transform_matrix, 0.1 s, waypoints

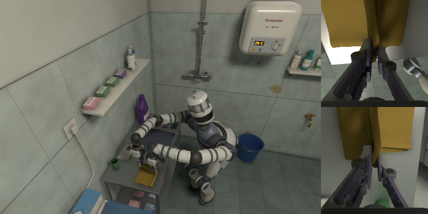R 583 -83 796, 2 14 -99, 77 63 11, 7. L 512 1 781, -1 0 -100, -77 -63 1, 8. Camera 829 726 1895, -38 -72 -59, -87 49 -3
right matrix: -0.641 0.767 0.023 0.583 0.761 0.632 0.143 -0.083 0.096 0.109 -0.989 0.796; gripper: 0.007
left matrix: 0.634 -0.774 -0.010 0.512 -0.774 -0.634 0.000 0.001 -0.006 0.007 -1.000 0.781; gripper: 0.008

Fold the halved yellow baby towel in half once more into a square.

right matrix: -0.645 0.761 0.071 0.600 0.759 0.628 0.171 -0.069 0.086 0.164 -0.983 0.794; gripper: 0.005
left matrix: 0.633 -0.774 -0.004 0.529 -0.774 -0.633 0.004 0.015 -0.006 0.000 -1.000 0.777; gripper: 0.007
